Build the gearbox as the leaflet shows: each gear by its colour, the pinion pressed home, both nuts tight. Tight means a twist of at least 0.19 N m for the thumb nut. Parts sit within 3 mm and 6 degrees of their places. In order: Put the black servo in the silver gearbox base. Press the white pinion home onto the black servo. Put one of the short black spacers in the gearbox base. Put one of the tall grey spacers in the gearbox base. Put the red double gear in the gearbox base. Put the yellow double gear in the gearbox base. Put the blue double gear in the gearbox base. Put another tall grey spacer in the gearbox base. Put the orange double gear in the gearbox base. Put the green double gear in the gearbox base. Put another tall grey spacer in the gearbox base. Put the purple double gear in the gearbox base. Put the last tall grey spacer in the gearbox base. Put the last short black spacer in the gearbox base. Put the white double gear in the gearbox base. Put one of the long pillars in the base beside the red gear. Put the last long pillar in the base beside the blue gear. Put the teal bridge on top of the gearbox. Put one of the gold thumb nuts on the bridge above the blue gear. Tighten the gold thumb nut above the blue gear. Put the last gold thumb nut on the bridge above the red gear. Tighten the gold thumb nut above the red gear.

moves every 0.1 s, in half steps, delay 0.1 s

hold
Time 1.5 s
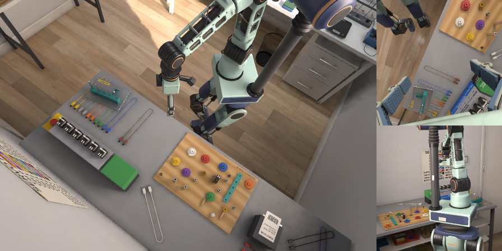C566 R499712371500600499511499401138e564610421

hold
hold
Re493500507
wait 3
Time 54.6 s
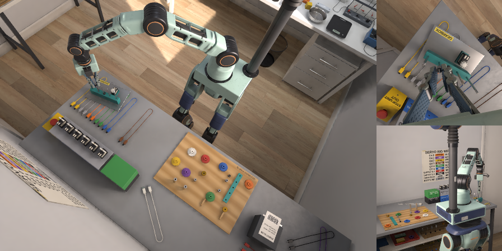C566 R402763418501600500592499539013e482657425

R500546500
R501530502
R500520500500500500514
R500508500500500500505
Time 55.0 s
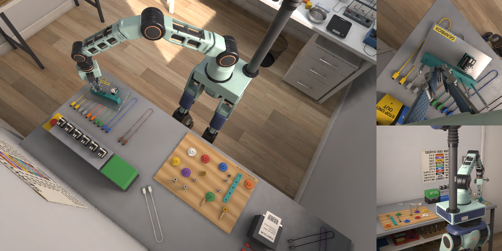C566 R402772418501600500592499539012e480662425

R500502500
hold
hold
hold
R500484500
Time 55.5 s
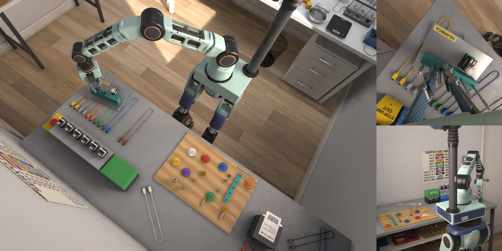C566 R402773418501600500592499539018e480663425

R500464500
R500432500
R505410496
R531414482
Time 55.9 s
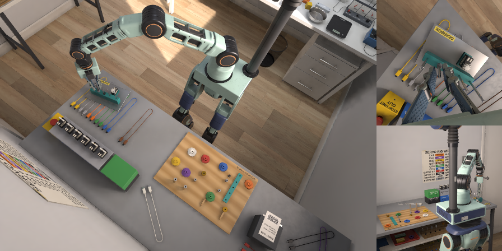C566 R402765418501600500592499539018e481659425

R565442463
R587468447
R600490437500498500540
R607502433499498498540
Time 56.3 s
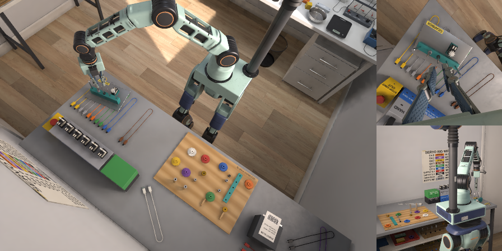C566 R414751411500600500592500539018e492642423

R610506433500500497540e560448467
R608506434500500497538e559454465
R608506434
R608508434499498498500
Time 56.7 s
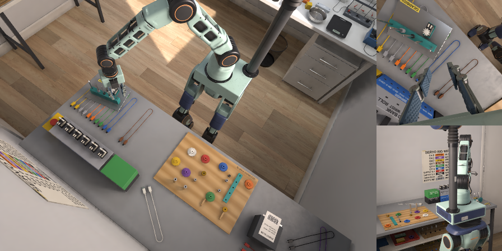C566 R438752396500600500592500540050e506629416

R608508434
R608508431500498497500
R605508434
R606512435
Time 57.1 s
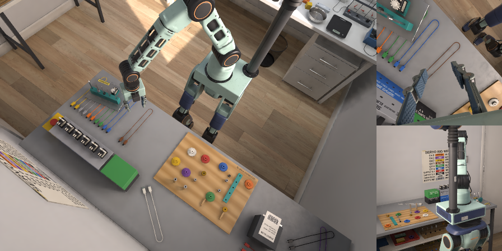C566 R462753382500600500591500541062e518622410

R609512436500498500500
R608512434
R608512434499498498500
R606512435
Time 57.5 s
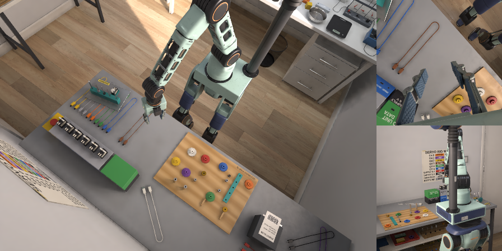C566 R486756367500600500591500542062e528619405

R606514435
R608516434500498497500
R608516434
R607518437499498498500
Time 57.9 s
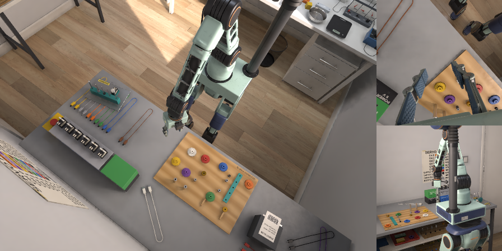C566 R510759353500600500591500542062e537618397

R607522437
R606526435
R602528436499498498500
R595532441
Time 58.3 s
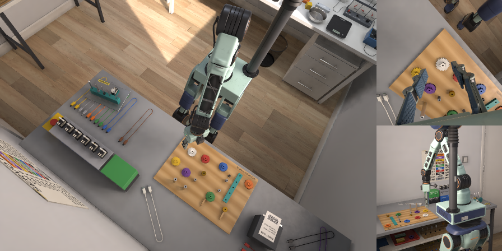C566 R533764339500600500590500543062e545621387

R584536449
R559542465
R532546479
R513538491
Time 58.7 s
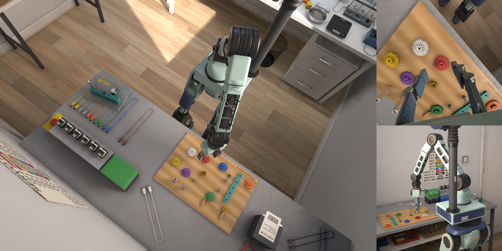C566 R551772328500600501590500544062e553628375

R502524499
R500510500
hold
hold
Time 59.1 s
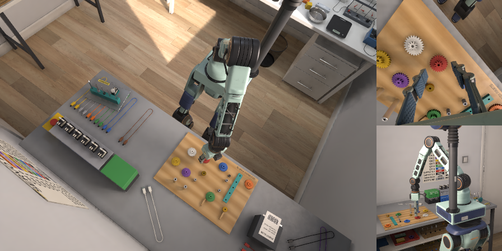C566 R553778327501600500590499544062e553632371

hold
R498512501
R497526502
R497530502
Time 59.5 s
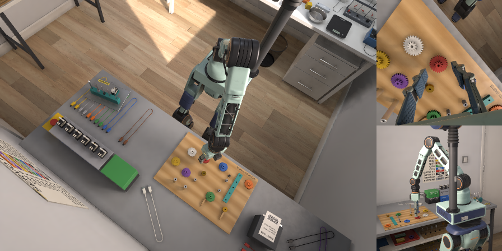C566 R553780327501600500590499544062e553632370

R498524501
R500516500
R500508500
hold
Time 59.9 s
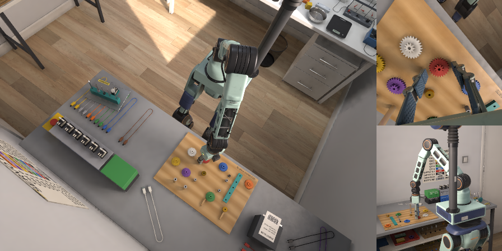C566 R552784327501600500590499544062e552636367

hold
R500500500500500500481
hold
hold
